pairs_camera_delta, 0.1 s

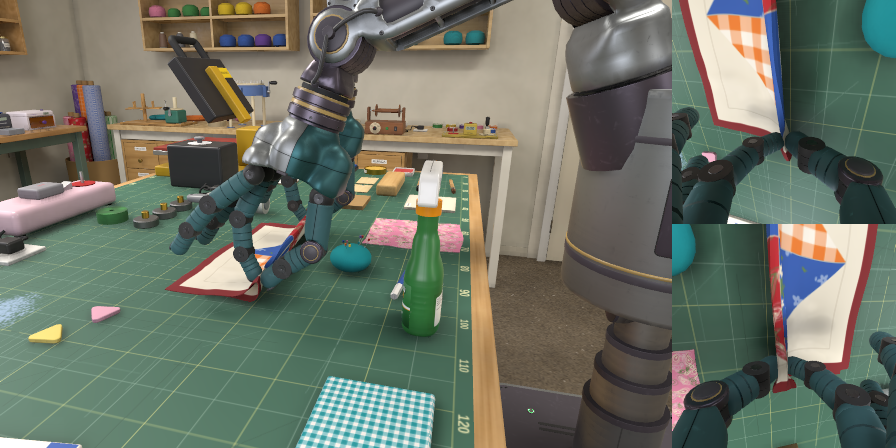R -55 -23 979, -21 91 36, -94 -29 17, 0, tips 0 -16 232, 37 125 232, 0 11 235, -37 124 233. L -112 67 705, -35 90 25, 90 39 -16, 0, tips 0 16 233, 37 -124 233, 0 -11 235, -37 -124 233. Camera 336, 0 -95 -31

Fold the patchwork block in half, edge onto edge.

R: position x=+3 y=+0 z=+0 rotation rx=-0.2 ry=+0.1 rz=-0.3 grip=+1 thumb thumb_x=+0 thumb_y=+24 thumb_z=-11 index index_x=+0 index_y=+0 index_z=+0 middle middle_x=+0 middle_y=-35 middle_z=-19 ring ring_x=+0 ring_y=+1 ring_z=+0 | L: position x=+5 y=+3 z=+0 rotation rx=-0.2 ry=+0.4 rz=-1.5 thumb thumb_x=+0 thumb_y=-26 thumb_z=-12 middle middle_x=+0 middle_y=+37 middle_z=-20
